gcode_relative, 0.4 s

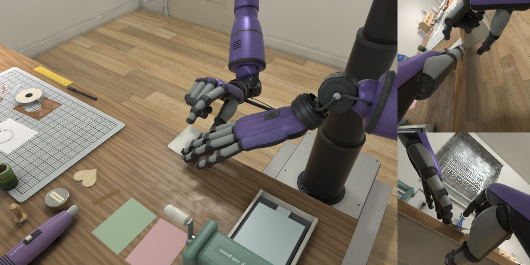R 453 -349 759, 93 -2 -36, 36 -7 93, 86, tips 27 0 218, 26 147 220, 10 77 130, -17 70 116, -37 68 105. L 479 -154 719, 18 0 -98, -37 93 -6, 52, tips 97 -182 130, 47 -251 169, 8 -268 178, -31 -253 170, -69 -212 153. Camera 1086 92 1438, -61 -43 -67, -58 82 1

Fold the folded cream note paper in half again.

T1 G91 G1 X9.0 Y1.4 Z2.2 A1.6 B-0.3 C-1.6 S59.2
T1 M100 (thumb) 0.0 14.1 0.0
T1 M100 (index) 0.1 -15.3 0.1
T2 G91 G1 X0.0 Y0.0 Z0.0 A0.0 B0.0 C0.0 S47.9
